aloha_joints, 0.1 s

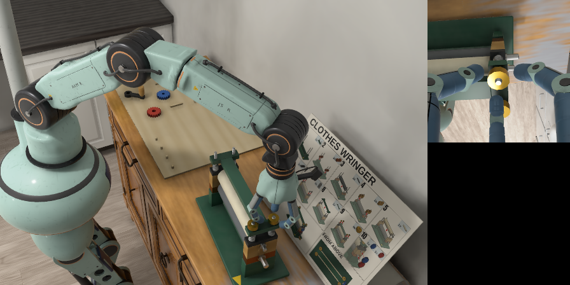R joints 54 47 59 3 72 75, 380 -522 221, -1 0 -100, -64 -76 0, 40, tips 0 -27 146, 24 14 147, -26 12 147. Torso joints 322. Base. Camera -50 -1070 1061, 33 67 -67, 90 -44 1
[0.947, 0.817, 1.026, 0.054, 1.261, 1.308, 0.28, 0.000, -0.027, 0.146, 0.024, 0.014, 0.147, -0.026, 0.012, 0.147, 0.322, 0.000, 0.000, 0.000]

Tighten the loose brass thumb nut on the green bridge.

[0.957, 0.784, 1.046, 0.058, 1.267, 1.237, 0.34, 0.000, -0.027, 0.146, 0.025, 0.014, 0.147, -0.039, 0.018, 0.150, 0.321, 0.000, 0.000, 0.000]
